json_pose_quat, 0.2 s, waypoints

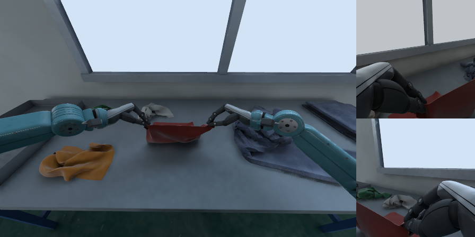R 541 -129 153, -2 78 -63, 93 25 27, 0, tips 17 45 123, 24 51 125, 4 49 124. L 538 125 155, 3 -69 -72, -93 25 -27, 0, tips 15 -45 125, 21 -51 126, 5 -48 126. Base. Head 0 40. Camera 198 0 467, 77 0 -64, 0 -100 0
{"right": {"position": [0.541, -0.129, 0.153], "rotation": [0.250, -0.505, -0.749, -0.349], "gripper": 0.000, "thumb": [0.017, 0.045, 0.123], "index": [0.024, 0.051, 0.125], "middle": [0.004, 0.049, 0.124]}, "left": {"position": [0.538, 0.125, 0.155], "rotation": [0.198, 0.528, -0.764, 0.314], "gripper": 0.000, "thumb": [0.015, -0.045, 0.125], "index": [0.021, -0.051, 0.126], "middle": [0.005, -0.048, 0.126]}, "base": [0.000, 0.000, 0.000], "head": [0.000, 0.699]}

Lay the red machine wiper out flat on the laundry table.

{"right": {"position": [0.488, -0.130, 0.104], "rotation": [0.203, -0.514, -0.763, -0.336], "thumb": [0.017, 0.060, 0.117], "index": [0.020, 0.040, 0.120], "middle": [0.005, 0.046, 0.122]}, "left": {"position": [0.484, 0.124, 0.105], "rotation": [0.180, 0.528, -0.769, 0.311], "thumb": [0.018, -0.076, 0.111], "index": [0.018, -0.029, 0.116], "middle": [0.005, -0.037, 0.120]}, "base": [0.000, -0.001, 0.000], "head": [0.010, 0.699]}
